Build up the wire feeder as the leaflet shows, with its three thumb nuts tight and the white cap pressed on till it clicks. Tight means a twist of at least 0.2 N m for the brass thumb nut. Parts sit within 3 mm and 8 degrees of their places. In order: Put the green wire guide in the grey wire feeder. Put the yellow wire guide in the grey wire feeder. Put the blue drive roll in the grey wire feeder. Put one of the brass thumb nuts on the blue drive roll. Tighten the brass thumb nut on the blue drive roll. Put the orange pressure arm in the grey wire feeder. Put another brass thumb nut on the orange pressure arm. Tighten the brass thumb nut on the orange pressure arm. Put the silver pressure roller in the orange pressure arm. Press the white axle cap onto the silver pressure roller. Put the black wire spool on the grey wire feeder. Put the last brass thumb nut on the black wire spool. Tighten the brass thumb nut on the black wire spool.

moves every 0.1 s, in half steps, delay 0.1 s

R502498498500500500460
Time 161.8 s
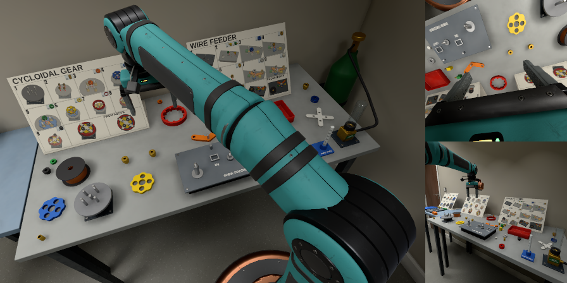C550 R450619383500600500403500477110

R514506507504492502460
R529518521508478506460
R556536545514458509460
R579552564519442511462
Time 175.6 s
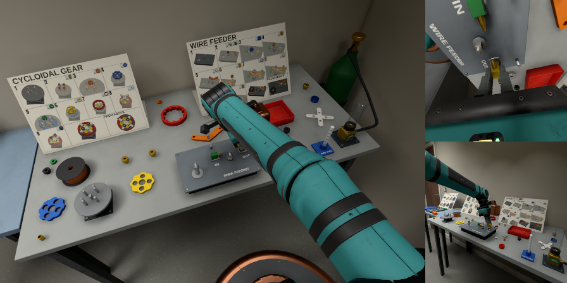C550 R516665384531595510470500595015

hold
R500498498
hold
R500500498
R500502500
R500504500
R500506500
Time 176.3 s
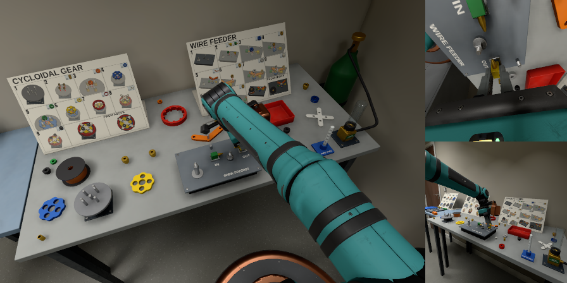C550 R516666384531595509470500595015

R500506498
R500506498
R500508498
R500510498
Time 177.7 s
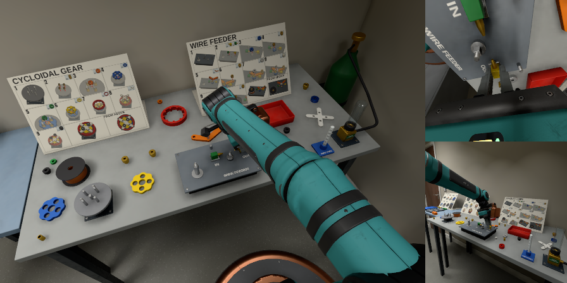C550 R516669385531595510470500595018

hold
hold
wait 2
R504470502502498502500
R510444508502496502500
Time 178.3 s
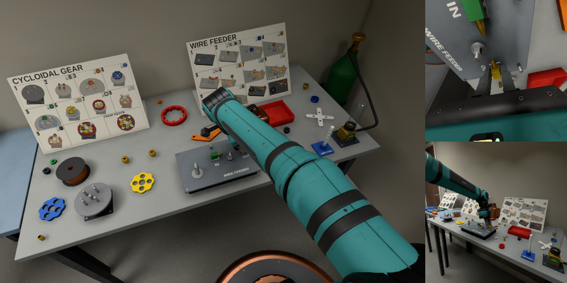C550 R516670385531595509470500595021

R531434527504484508500
R554450551505474514500
R573470570507464516500
R582484576507460514500
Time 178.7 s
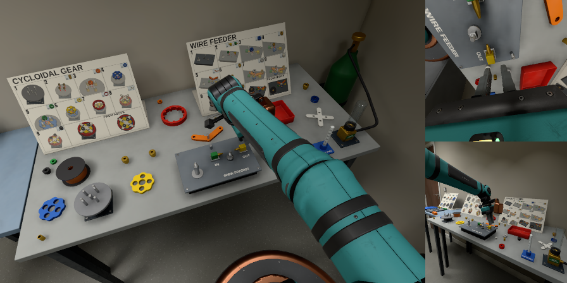C550 R522660390524596514460496592021

R586492578508458508500
R590498578508456506529
R592500580508456502500
R594502581506454500500
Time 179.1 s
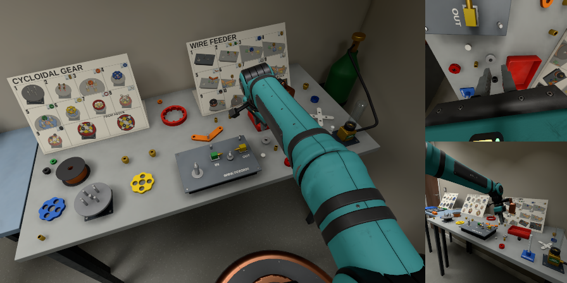C550 R536659404513597522439490578044

R596502583506454496500
R598504583506454494500
R600502583506456492500
R600502583504456492500
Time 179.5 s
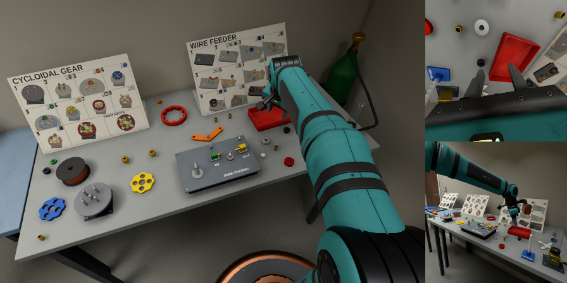C550 R551660417508596527421489561050

R600502585504456490500
R600504585502454490500
R600504583502454490500
R598504581502454490500
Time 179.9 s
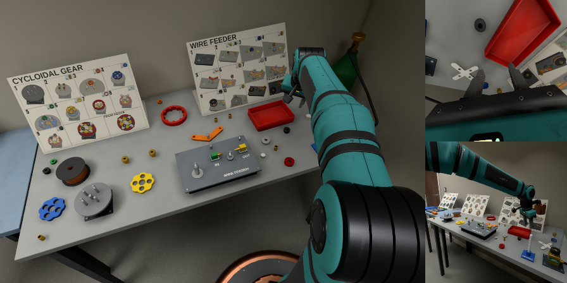C550 R569660432504595531408492537050

R598506581504456490500
R598508581504456490500
R598518581504456492500
R592528578504458494500
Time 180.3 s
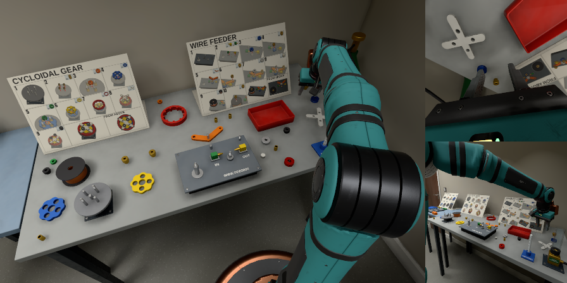C550 R586662447500595533401497510050

R569542559504468496500
R544550538504478498500
R519538515502490498500
hold
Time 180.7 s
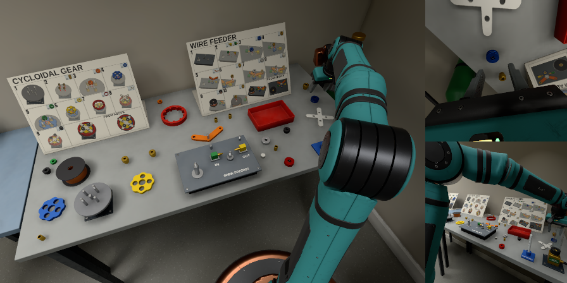C550 R600670459495594534401499488050

hold
hold
hold
R498508500500494500500
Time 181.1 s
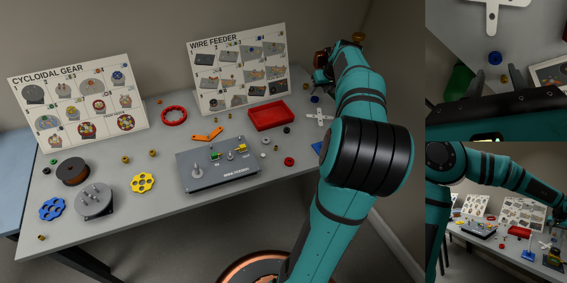C550 R601671459495594534401500487050

R498520500500486500500
R498538502500482500500
R498546500500484500500
R498546500
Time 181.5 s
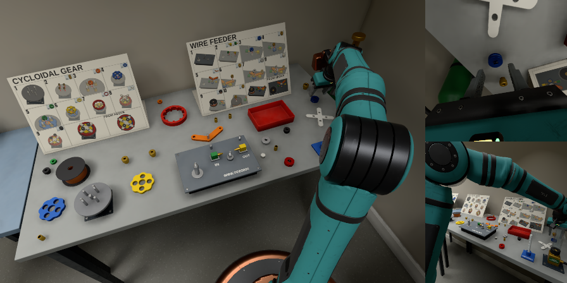C550 R601675460493594534402500481050

R498536498
R500518498
hold
hold
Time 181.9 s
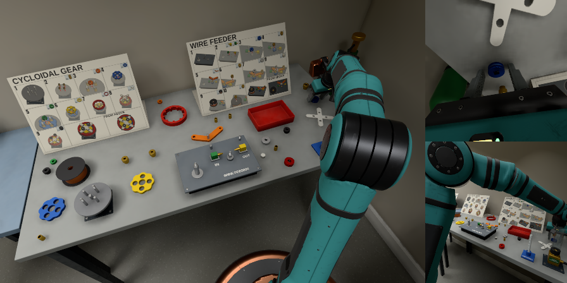C550 R600682460492594533403500477050

R498498498
hold
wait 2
R498496498500500500460
R500496498500500500460
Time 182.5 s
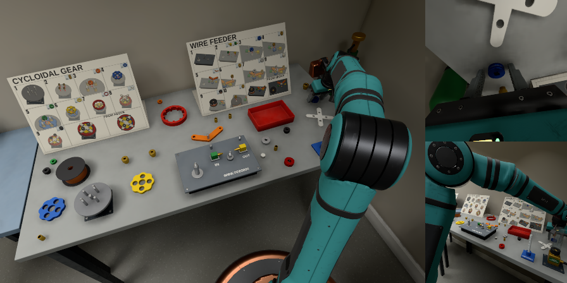C550 R600682460492594533403500477050

R500496498500500500460
R500496498502500500490
R498496498502500500490
R498496498500500500490
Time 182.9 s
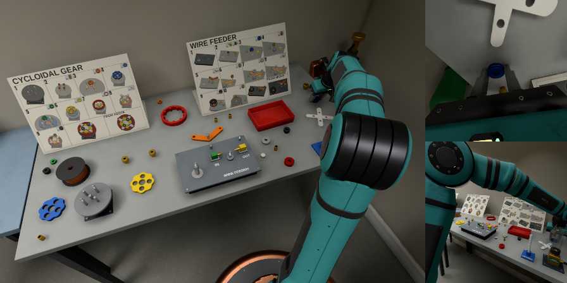C550 R601682460492594534403500477033

hold
hold
hold
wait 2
R494472494502500498500
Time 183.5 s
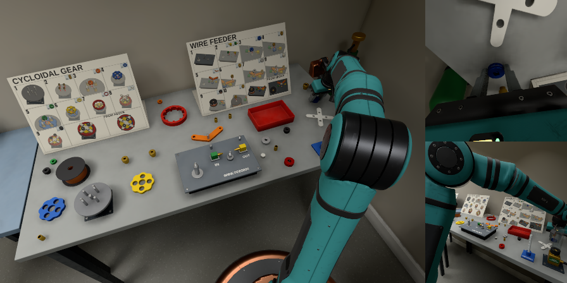C550 R600682460492594533403500477033

R487446487
R465420468502502496500
R444416449500502496500
R423424432500502494500
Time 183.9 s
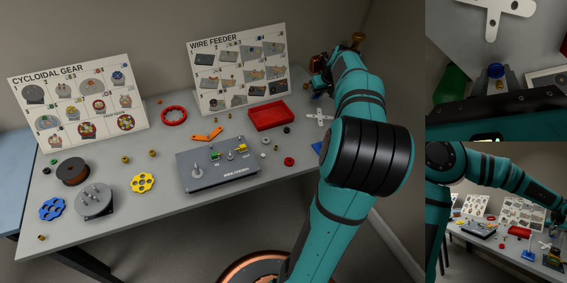C550 R596672456494594534403501478033

R414436424500502494500
R408454418500502494500
R406464415
R402474413498498496500
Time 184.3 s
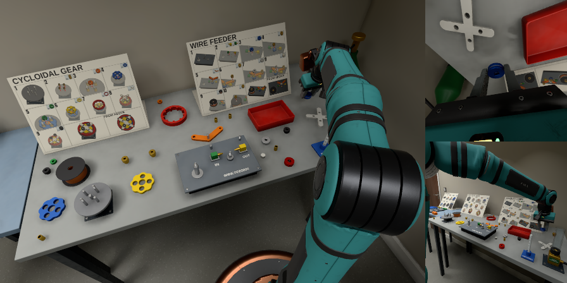C550 R582663444497594535402505479033

R402478413
R400482413498498498500
R400484413
R400484411498498500500
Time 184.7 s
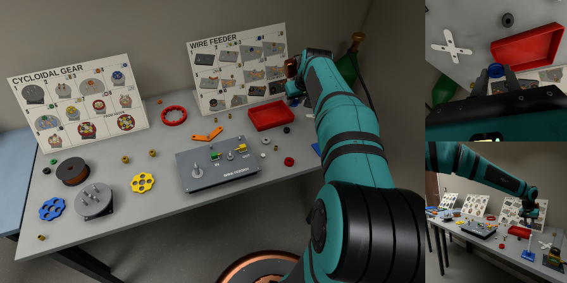C550 R565660429499594534403507478033

R400484411498496502500
R400484411
R400486413500496504500
R400486413500496504500
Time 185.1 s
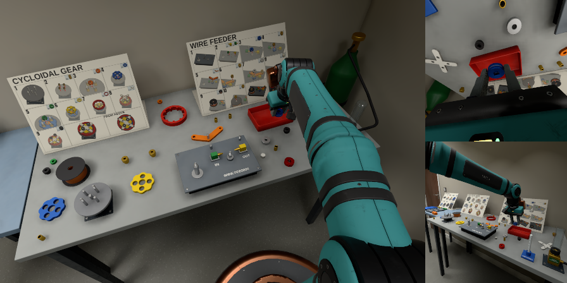C550 R548658414498594533403507476033

R400486413500496504500
R400486413498496506500
R400486413498496506500
R400490413500496506500
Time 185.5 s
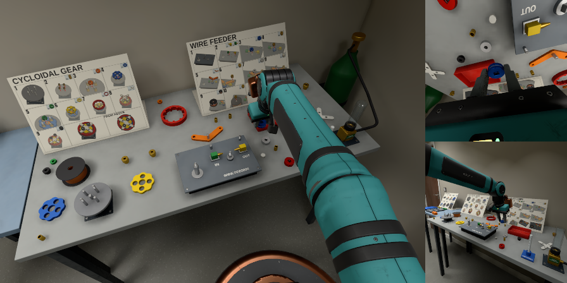C550 R530656399496594533403505474033

R400492413500496506500
R400500413500496506500
R404510417500496508500
R425528436500496506500
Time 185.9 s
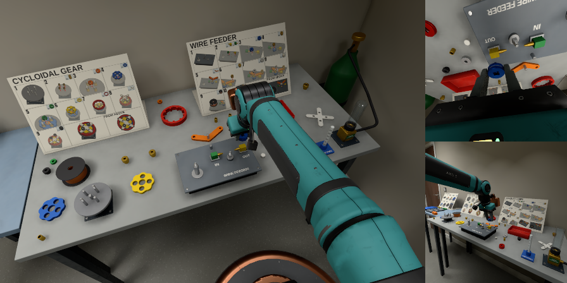C550 R513655384493594533404502472033

R450538458
R475532479
hold
R498502496
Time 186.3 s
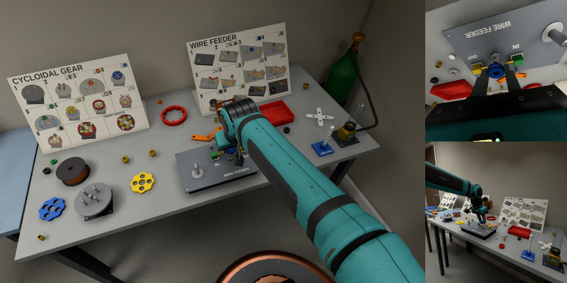C550 R504661377490594533404500471033

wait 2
R502500500500502500500
R502504500500504500500
R502508500
R500508498
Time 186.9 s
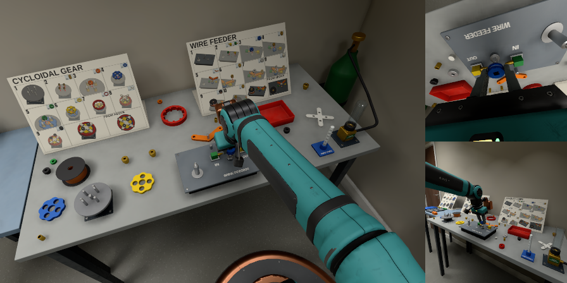C550 R505662377490594533404500472033

R500510498
R500512498
R500514498
R500514498
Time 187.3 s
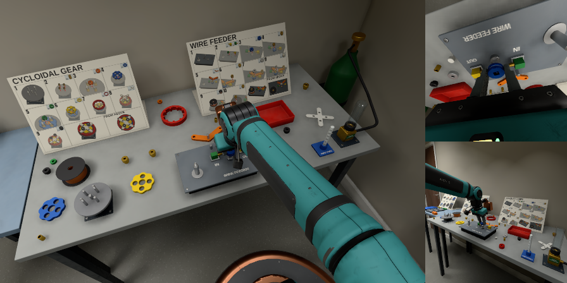C550 R504664377491594533404500473033

R500510498
R500510498
R500512498
R500518498
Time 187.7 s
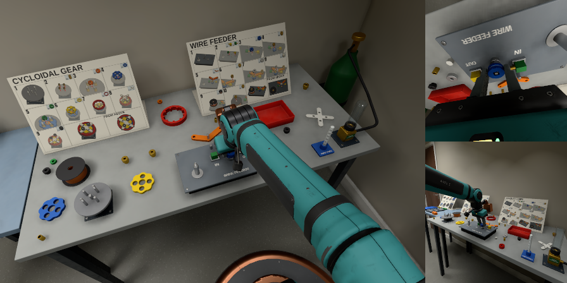C550 R504667377491594533404500473033

R500516500
R500512498
hold
hold
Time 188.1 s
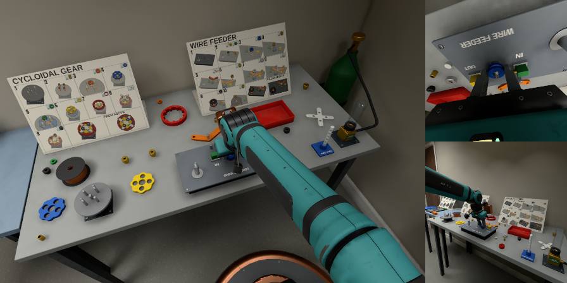C550 R504669377491594533404500473033

hold
R502500498500500500510
R502500498500500500506
hold
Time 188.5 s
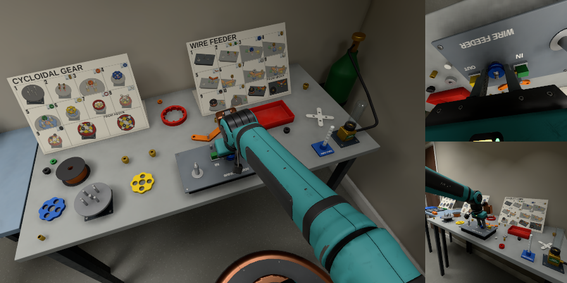C550 R504670377491594533404500473042

R500498498
hold
hold
R498476500
R494456500500498500500
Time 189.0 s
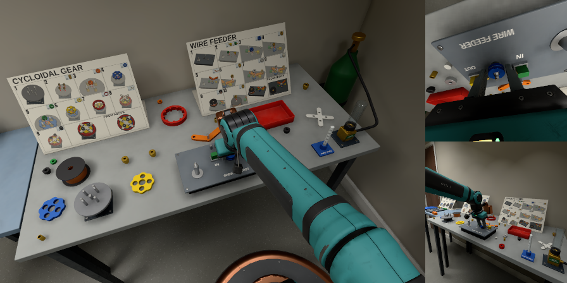C550 R504670377491594533404500473039

R470442505500492498500
R441448511498484496500
R409466518494476494500
R391482521492472492500
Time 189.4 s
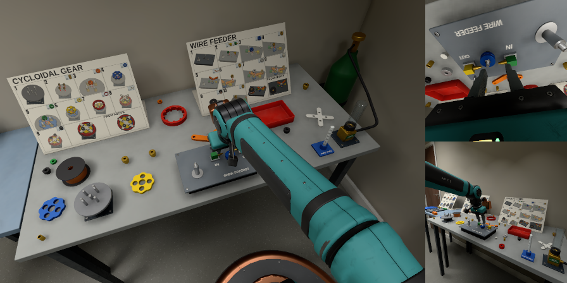C550 R498661378490594532406501467039

R381494520490470492500
R377498520490468492503
R377502520488468493500
R377504520488468493500
